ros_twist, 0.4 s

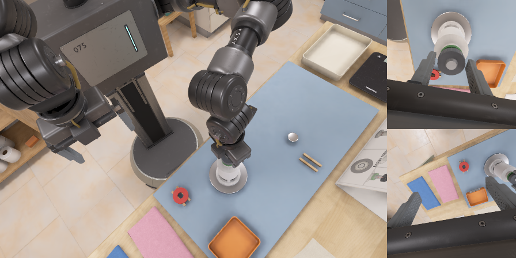R 441 -124 430, 0 0 -100, 0 100 0, 110. L 563 110 217, 0 1 -100, 100 0 0, 52. Base. Camera 737 -41 840, -44 17 -88, 57 81 -12

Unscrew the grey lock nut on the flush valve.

right_twist: {linear: {x: 0.000, y: 0.000, z: 0.000}, angular: {x: 0.00, y: 0.00, z: 0.00}}
right_gripper: {position: 0.110}
left_twist: {linear: {x: 0.000, y: 0.000, z: 0.000}, angular: {x: 0.00, y: 0.00, z: 0.00}}
left_gripper: {position: 0.059}
cmd_vel: {linear: {x: 0.000, y: 0.000}, angular: {z: 0.000}}
